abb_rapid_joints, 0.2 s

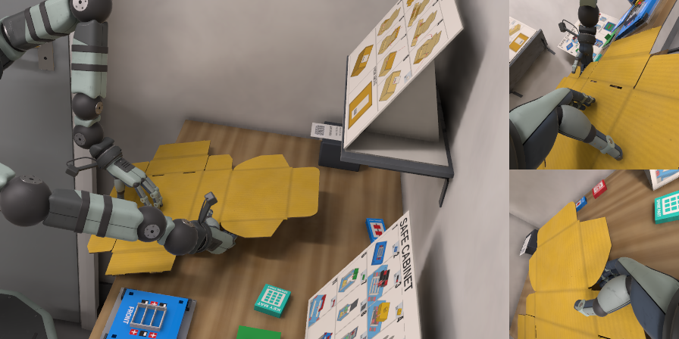R joints 87 22 71 47 15 -39 17, 678 -43 843, -14 98 -17, 77 0 -64, 45, tips 13 11 105, 17 68 105, 3 68 105, -10 69 102. L joints 127 0 29 126 18 51 -6, 475 32 792, 28 -10 -95, -89 34 -30, 81, tips 13 11 103, 18 -86 105, 4 -90 105, -11 -90 102. Torso joints 616. Base. Camera 803 -1305 1812, -4 84 -54, 99 11 10
T_ROB_R: MoveAbsJ [86.8,22.3,71.4,47.5,14.7,-38.5,17.1], vmax, fine, tool0;
T_ROB_R: g_MoveTo 44.6;
T_ROB_R: Set_thumb [12.8,10.8,104.8];
T_ROB_R: Set_index [17.4,67.9,105.2];
T_ROB_R: Set_middle [3.2,68.1,105.1];
T_ROB_R: Set_ring [-10.4,68.7,102.2];
T_ROB_L: MoveAbsJ [127.1,-0.5,28.9,126.4,17.8,50.7,-6.1], vmax, fine, tool0;
T_ROB_L: g_MoveTo 80.6;
T_ROB_L: Set_thumb [12.7,10.7,102.9];
T_ROB_L: Set_index [17.9,-85.6,105.4];
T_ROB_L: Set_middle [3.6,-89.7,105.5];
T_ROB_L: Set_ring [-10.5,-90.1,102.1];
Set_torso [616.3];
Set_base [0.0,0.0,0.0];

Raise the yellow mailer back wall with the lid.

T_ROB_R: g_MoveTo 44.4;
T_ROB_R: Set_thumb [12.9,10.7,104.7];
T_ROB_R: Set_middle [3.2,68.1,105.4];
T_ROB_R: Set_ring [-10.4,68.1,102.2];
T_ROB_L: MoveAbsJ [128.5,-0.5,29.8,124.6,18.8,43.0,-5.5], vmax, fine, tool0;
T_ROB_L: Set_thumb [12.6,10.2,103.0];
T_ROB_L: Set_index [18.0,-89.0,104.0];
T_ROB_L: Set_middle [3.5,-89.9,105.4];
